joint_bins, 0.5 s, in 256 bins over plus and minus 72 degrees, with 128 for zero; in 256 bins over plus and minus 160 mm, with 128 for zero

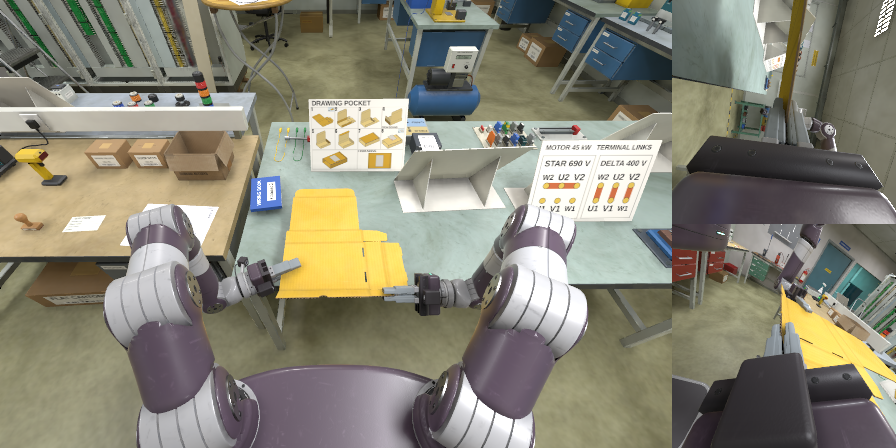R joints 31 51 35 94 -122 -90 -39, 331 -129 184, -1 100 0, 78 1 62, 7. L joints 24 56 33 97 -89 -90 -95, 428 110 161, 43 -90 0, 1 0 100, 7. Torso joints 806. Base. Head 0 50. Camera 20 0 828, 64 0 -77, 0 -100 0

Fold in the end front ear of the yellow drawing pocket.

129 124 120 143 143 136 220 0 128 128 128 128 128 128 128 1 128 128 128 128 128 128
